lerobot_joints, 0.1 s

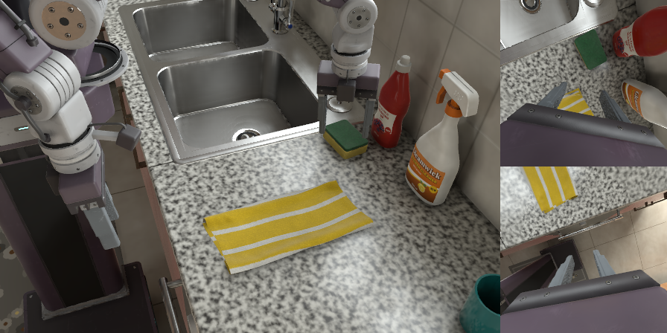R joints -53 43 96 1 35 -32, 324 169 163, 6 10 -99, 99 -11 5, 45. L joints 75 56 78 0 41 -109, 189 656 123, 3 8 -100, 56 83 8, 75. Torso joints 849. Camera 834 205 753, -67 25 -70, 34 94 1
{"right_j1.pos": -52.9, "right_j2.pos": 42.5, "right_j3.pos": 95.9, "right_j4.pos": 1.1, "right_j5.pos": 34.7, "right_j6.pos": -31.7, "right_grip.pos": 41, "left_j1.pos": 74.7, "left_j2.pos": 55.8, "left_j3.pos": 77.7, "left_j4.pos": 0.3, "left_j5.pos": 41.5, "left_j6.pos": -108.7, "left_grip.pos": 69, "t1.pos": 848.8}

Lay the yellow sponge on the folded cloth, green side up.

{"right_j1.pos": -52.5, "right_j2.pos": 42.3, "right_j3.pos": 95.9, "right_j4.pos": 0.5, "right_j5.pos": 35.4, "right_j6.pos": -31.6, "right_grip.pos": 41, "left_j1.pos": 76.4, "left_j2.pos": 55.8, "left_j3.pos": 77.1, "left_j4.pos": -0.6, "left_j5.pos": 41.1, "left_j6.pos": -101.4, "left_grip.pos": 71, "t1.pos": 848.8}
